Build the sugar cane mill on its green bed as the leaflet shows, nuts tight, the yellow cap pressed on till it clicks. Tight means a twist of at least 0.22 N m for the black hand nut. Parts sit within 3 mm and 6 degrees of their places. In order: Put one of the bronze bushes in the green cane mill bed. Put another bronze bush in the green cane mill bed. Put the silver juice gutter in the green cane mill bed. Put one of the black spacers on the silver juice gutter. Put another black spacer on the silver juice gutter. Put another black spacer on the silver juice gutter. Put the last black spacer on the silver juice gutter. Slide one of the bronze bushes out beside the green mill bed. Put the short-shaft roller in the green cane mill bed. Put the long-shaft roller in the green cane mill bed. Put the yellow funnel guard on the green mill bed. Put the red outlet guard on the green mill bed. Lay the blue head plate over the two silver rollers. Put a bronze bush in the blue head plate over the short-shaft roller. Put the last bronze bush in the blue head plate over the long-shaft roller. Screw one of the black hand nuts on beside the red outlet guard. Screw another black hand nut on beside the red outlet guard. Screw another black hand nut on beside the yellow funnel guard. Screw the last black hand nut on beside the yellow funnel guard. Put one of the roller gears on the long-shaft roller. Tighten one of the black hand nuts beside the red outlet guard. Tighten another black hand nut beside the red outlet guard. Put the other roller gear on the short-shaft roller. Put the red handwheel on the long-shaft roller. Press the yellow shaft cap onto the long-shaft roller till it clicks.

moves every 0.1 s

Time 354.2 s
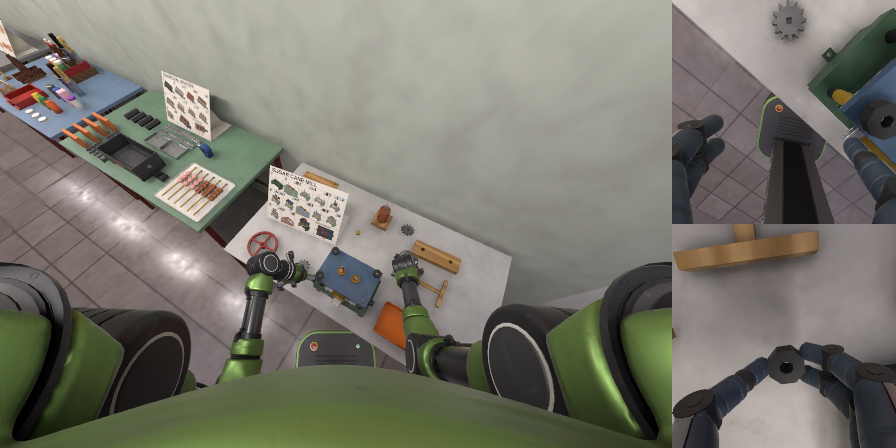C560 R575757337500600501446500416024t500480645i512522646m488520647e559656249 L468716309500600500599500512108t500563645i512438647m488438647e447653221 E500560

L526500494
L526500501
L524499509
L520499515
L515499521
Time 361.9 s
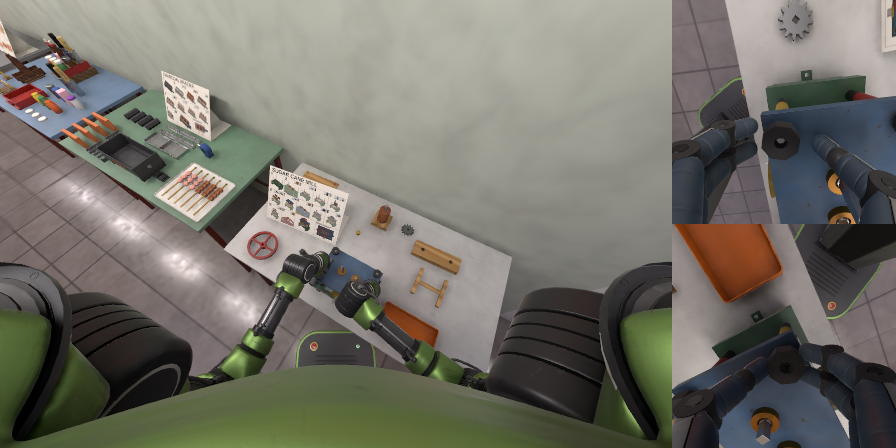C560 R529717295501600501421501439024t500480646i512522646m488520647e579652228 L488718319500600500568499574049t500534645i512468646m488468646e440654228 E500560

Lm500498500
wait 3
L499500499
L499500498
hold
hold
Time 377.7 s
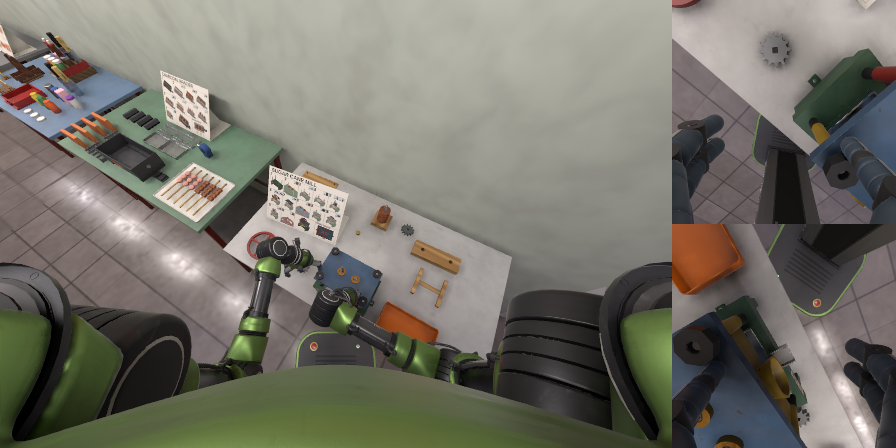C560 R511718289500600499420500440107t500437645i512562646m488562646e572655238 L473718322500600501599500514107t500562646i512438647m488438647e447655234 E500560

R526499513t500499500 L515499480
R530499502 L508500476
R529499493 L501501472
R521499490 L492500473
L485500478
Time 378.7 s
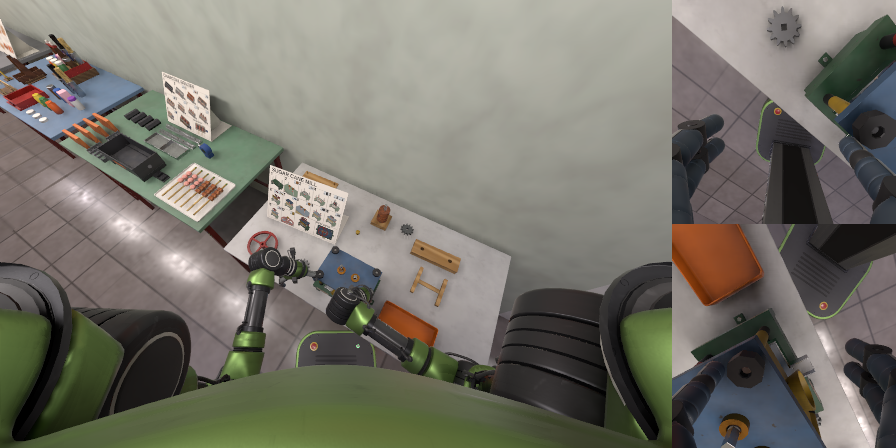C560 R522718291500600500421500439108t500436646i512562646m488562646e579653234 L467718316501600501599499511101t500557647i512438647m488438647e448654227 E500560

L497500535
L507501527t500503500
L514500518t500506499
L518499506t500506499
L520498497
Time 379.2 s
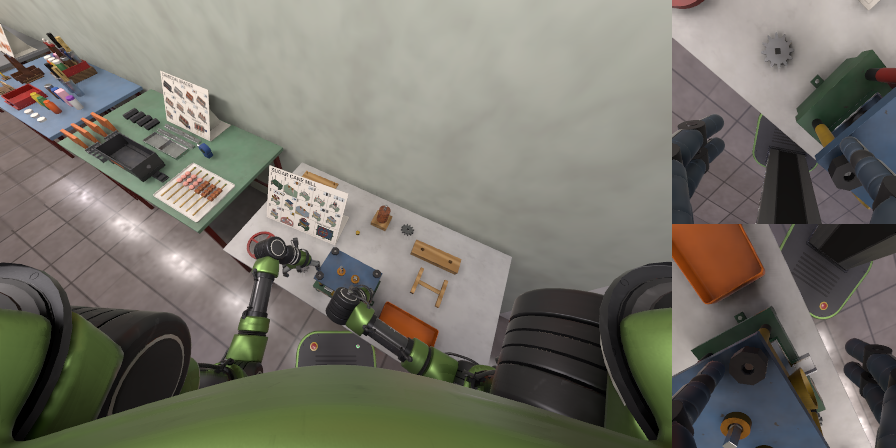C560 R521718290500600500421500439108t500436646i512562646m488562646e579653232 L471718323500600501599500514106t500561646i512438647m488438647e447655234 E500560

L518499487
L514500481
L508501476t500501500
L501501472
L492501473
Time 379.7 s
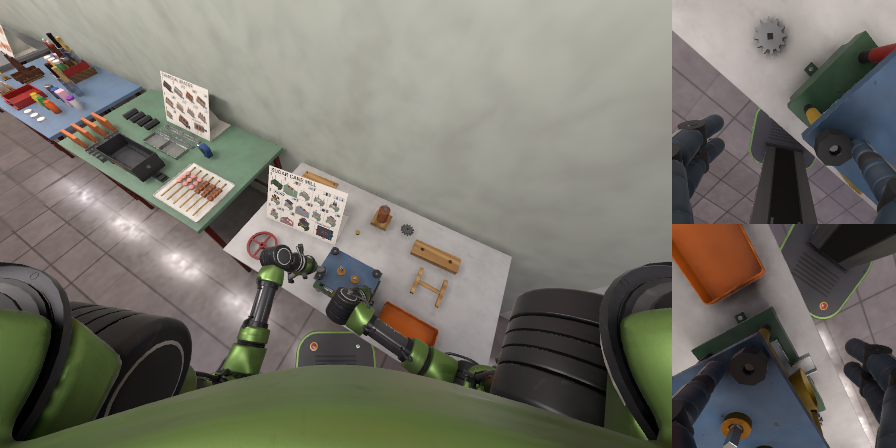C560 R521718290500600499420499439108t500436646i512562646m488562646e578653231 L475718316500600502599500515114t500569644i512438647m488438647e445654228 E500560

L486500477t500494501
L486500485t500491502
Lt500489503
Lt500489503
Lt500490502
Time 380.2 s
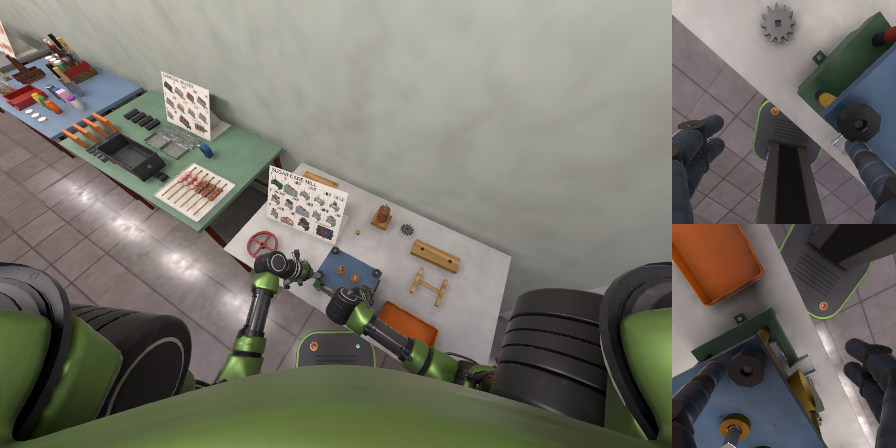C560 R521718290500600500421500439108t500436646i512562646m488562646e579653233 L472718312500600501599500513109t500564645i512438647m488438647e446653224 E500560

hold
Lt500493501
hold
Lt500497501
R499500499 Lt500498500
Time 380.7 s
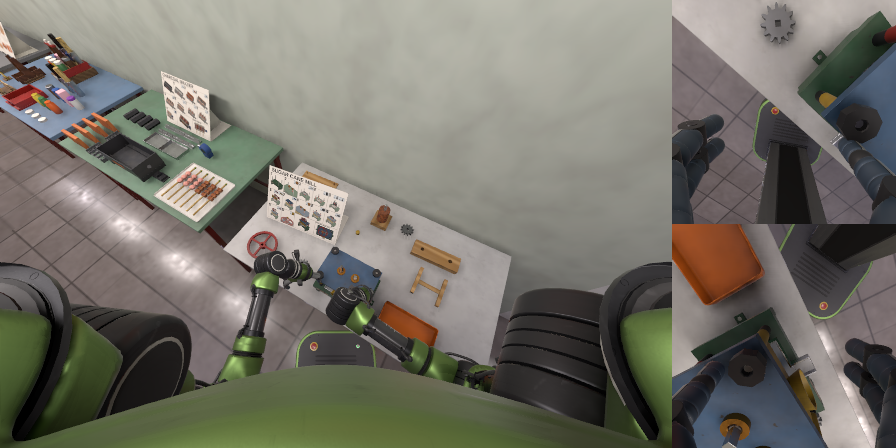C560 R521718290500600500421500439108t500436646i512562646m488562646e579653233 L472718312500600501599500513104t500559646i512438647m488438647e446653224 E500560

Lt500499500
R499500499 Lt500501500
Lt500501500
Lt500502500
hold
Lt500502500
L496500504t500502500
L489500506t500503499
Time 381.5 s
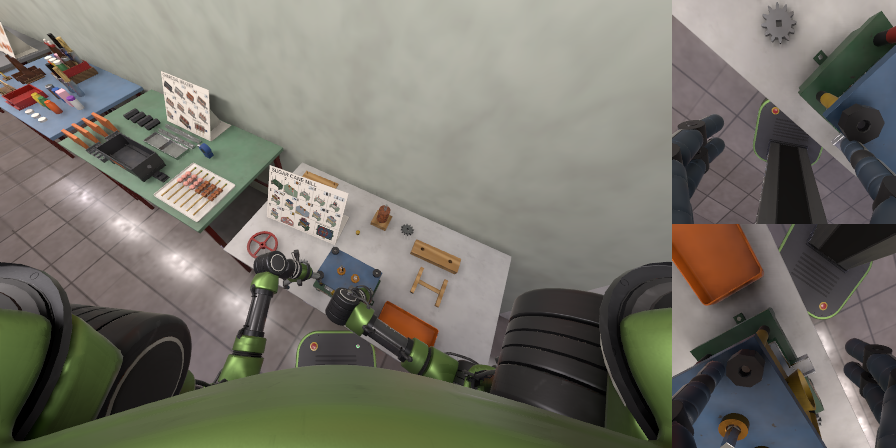C560 R521718290500600500421500439108t500436646i512562646m488562646e579653233 L471718312500600501599500513106t500562646i512438647m488438647e446653224 E500560

L483500511
L481499518
L483499527
L488498536
L499499535t500505499
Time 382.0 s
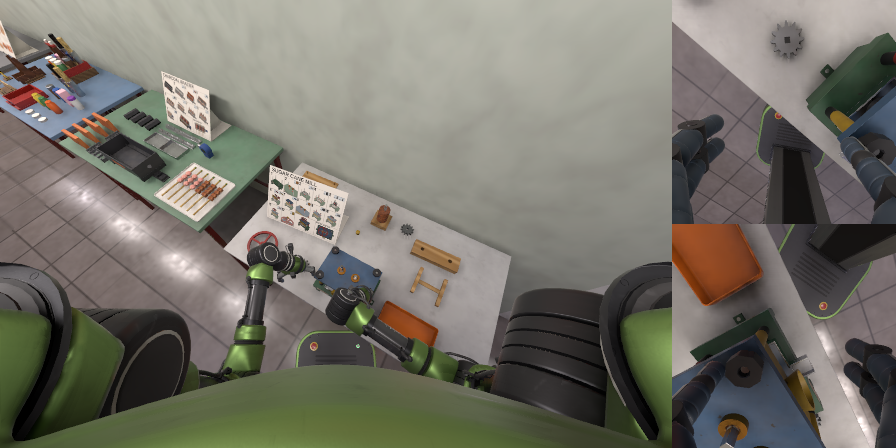C560 R521718290500600500421500439108t500436646i512562646m488562646e579653233 L466718320500600501599500512107t500562645i512438647m488438647e448655230 E500560

L512500527
L523499516t500501500
L530498504
R500499497 L529499491
L525499481
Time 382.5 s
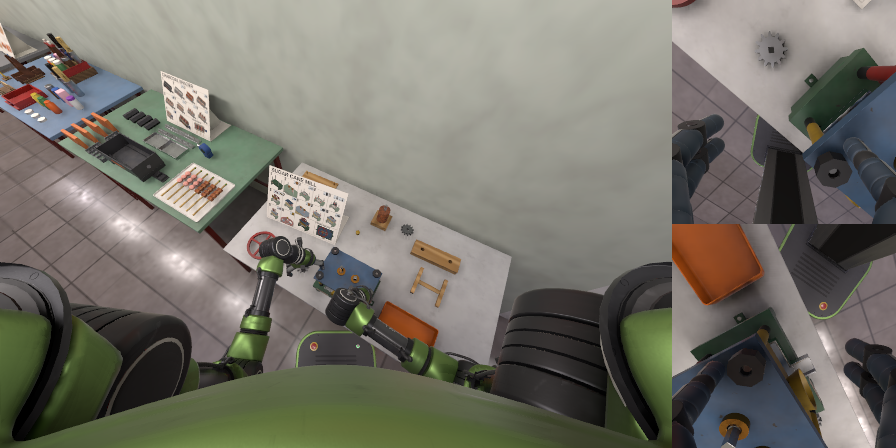C560 R521718290500600500421500439108t500436646i512562646m488562646e579653232 L473718324499600501599500514108t500564645i512438647m488438647e447655235 E500560

L517500480
L509500486
L504500493
hold
hold
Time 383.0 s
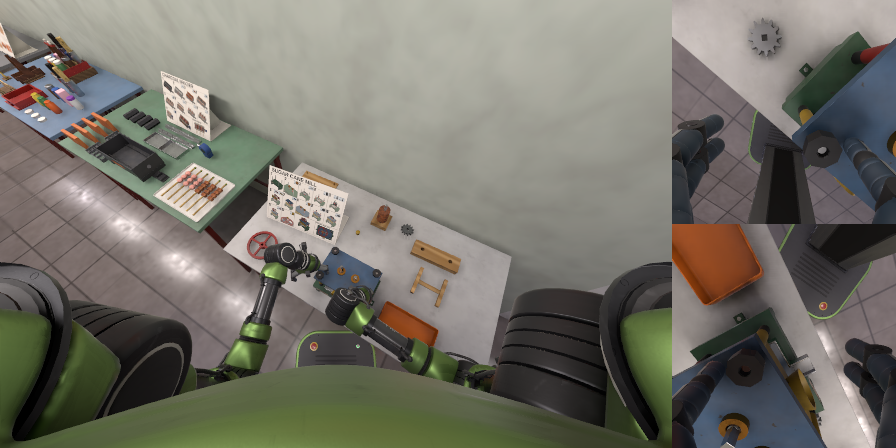C560 R521718290500600500421500439108t500436646i512562646m488562646e579653232 L478718319500600502599500514108t500564645i512438647m488438647e446655231 E500560

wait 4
R500499499 L500499500
hold
hold
R501500500500493500500t500508500i500491500m500491500 L504500500500493500500t500491500i500508500m500508500
R502500501500486500500t500512500i500487500m500488500 L508500499500486499500t500487500i500511500m500511500
R504500502500476500500t500512500i500487500m500488500 L513500499500476499500t500488500i500511500m500511500
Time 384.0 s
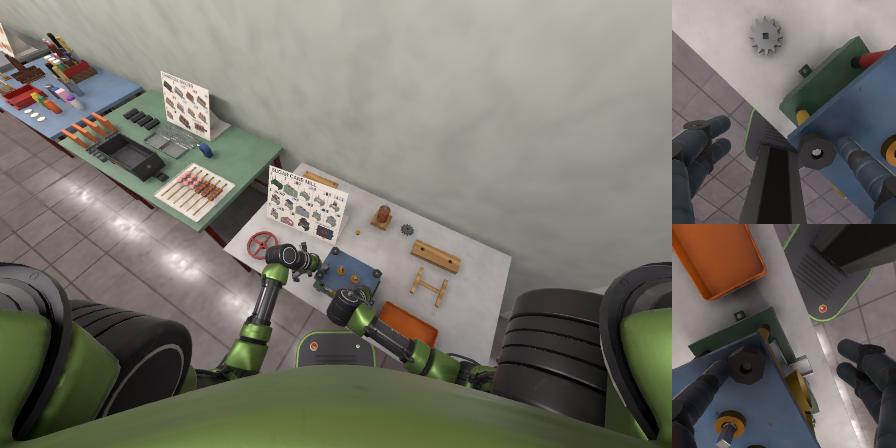C560 R522718290500600499426499433092t500444645i512553646m488553646e580653232 L479718319500600501597500522091t500554645i512446647m488446647e445655231 E500560

R506499503500469500500t500499500i500487500m500488500 L516500498499469500500t500488500i500511500m500511500
R507499503501464500500i500487500m500488500 L519500499499465500500t500488500i500511500m500512500
R507499504501461500500i500487500m500488500 L519500499500464500500t500488500i500511500m500512500
R507500505501460500500i500489500m500488500 L517500499500470499500t500488500i500512500m500512500
R507500505501460500500t500511500i500496500m500495500 L513499499501477499500t500496500i500503500m500502500
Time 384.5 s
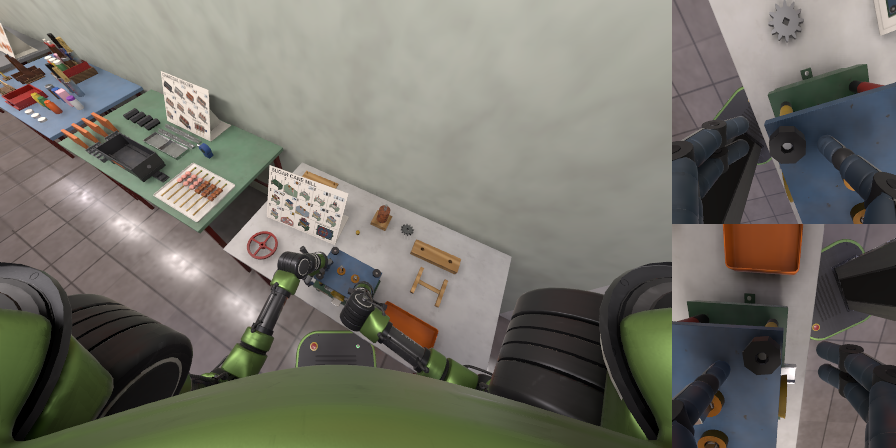C560 R524718292501600499469499405077t500442646i512536646m488537646e586650226 L486718319500600500578500563058t500538645i512462647m488462647e442654228 E500560

R507500505501460501500t500503500i500498500m500498500 L508499499501486499500t500485497i500512498m500511498
R507499505501461501500t500510500i500498500m500497500 Lt500499500i500501500m500501500
R507499505500462501500t500511500 Lt500486497i500512498m500512498
R507499505501464500500 Lt500504502i500500501m500500501
R505499505501470500500t500511500 Lt500503501
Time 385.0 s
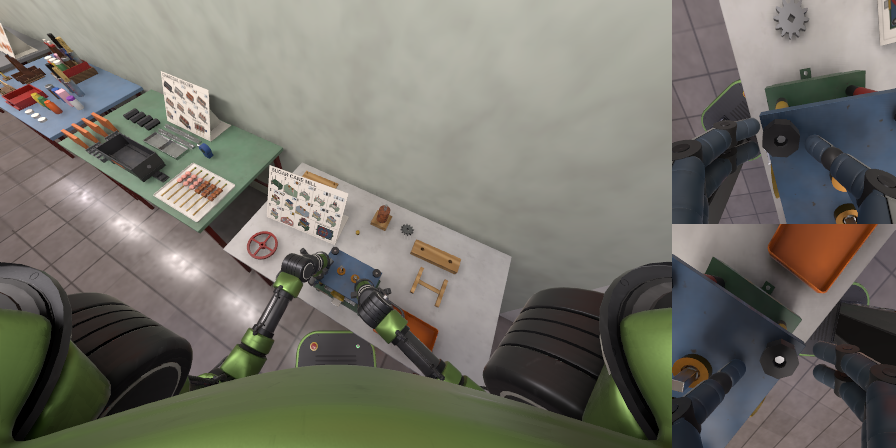C560 R527718294500600499517499402060t500456646i512534646m488534647e587646215 L488718319500600501572499570040t500527644i512470646m488470646e440654228 E500560

R504499504502477500500t500505500i500495500m500495500 Lm500497501
R502500502501486501500t500518496i500485497m500485497
Rt500505500i500500501m500501500
Rt500502500m500504500
Ri500508501
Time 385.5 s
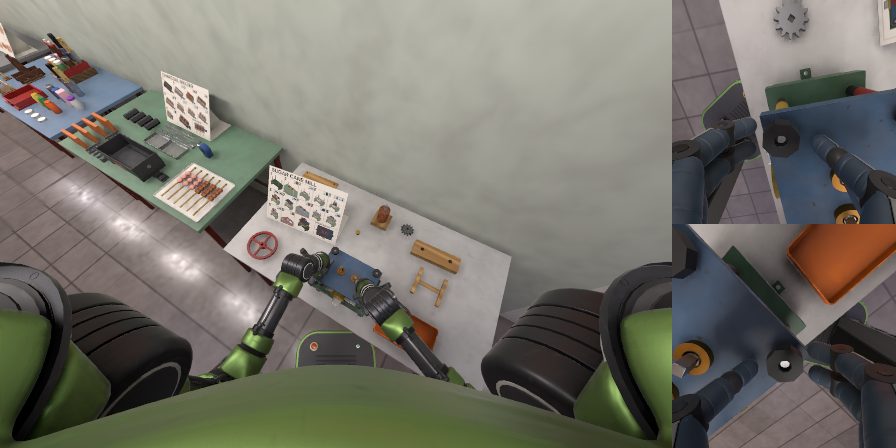C560 R528718295500600500538500407044t500468645i512529647m488529646e584645211 L488718319500600501572499570049t500534645i512467647m488467647e440654228 E500560

hold
hold
Rt500505500i500495500m500496500 Lt500495500i500505500m500505500
Ri500495500
Lt500495500i500506500m500505500
Rt500505500i500495500m500496500 Lt500495500i500506500m500505500
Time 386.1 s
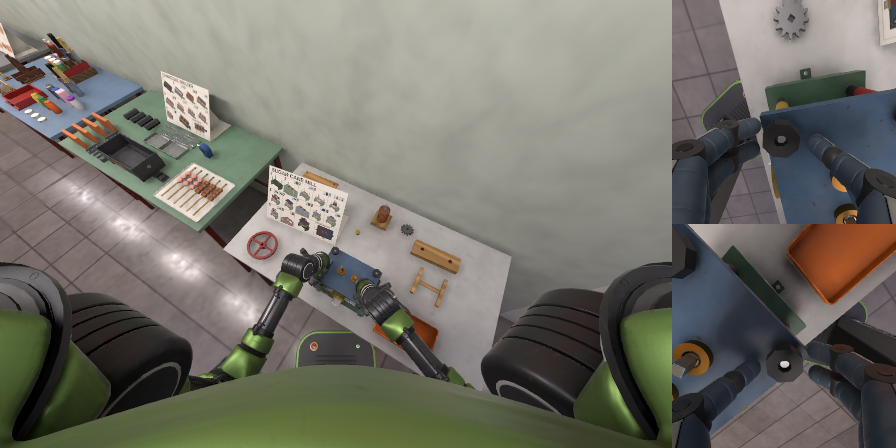C560 R528718295500600500538500407041t500470645i512529646m488529646e584645210 L488718319500600501572499570041t500529645i512472647m488472647e440654228 E500560

Rt500505500i500495500m500496500 Lt500495500i500506500m500505500
Rt500505500m500496500 Lt500495500i500506500m500505500
Rt500505500i500495500m500496500 Lt500495500i500501500m500505500
Rt500505500i500496500m500496500 Lt500495500m500505500
Rt500505500i500496500m500496500 Lt500495500m500505500
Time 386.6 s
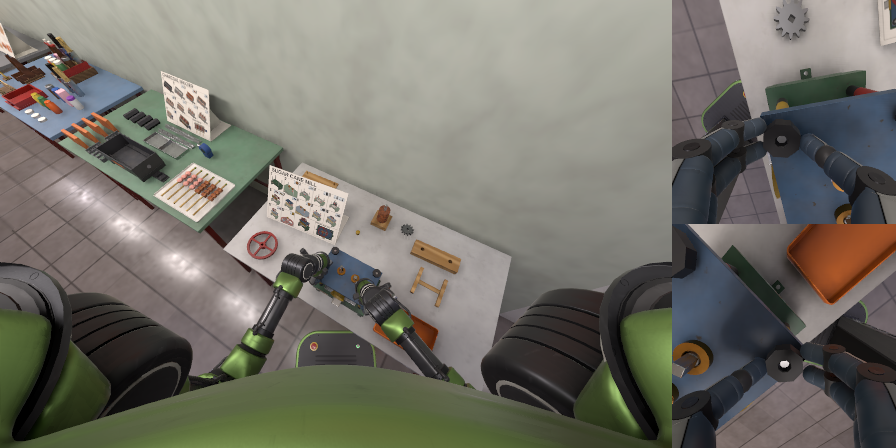C560 R528718295500600500537500407030t500477645i512523646m488524646e584645211 L488718319500600501572499570029t500523645i512475647m488478647e440654228 E500560

Rt500499500i500501500m500496500 Lt500495500m500505500
Rt500499500m500496501 Lt500494498i500507498m500505498
Rm500496501 Lt500482492i500518494m500515494
Rt500506498i500495499m500497499 Lt500471484i500527489m500524489
Rt500517494i500487497m500489496 Lt500468482i500528489m500526489
Rt500518493i500486496m500488495 Li500528489m500525489
